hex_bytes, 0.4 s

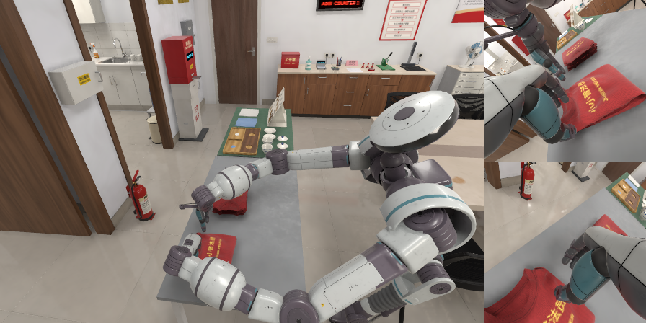R -221 974 897, 2 98 -19, -13 19 97, 50, tips 21 23 153, 30 93 155, 6 93 154. L -237 975 720, -6 97 25, -7 24 -97, 50, tips 21 -23 153, 30 -93 155, 5 -93 155. Base. Camera 1075, -1 55 83, 100 2 0

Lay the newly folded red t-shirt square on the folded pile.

7E67EE85682583591F9308008008008008008008008008008347F085581581B89791B8008008008008008007FF7F0801800800800
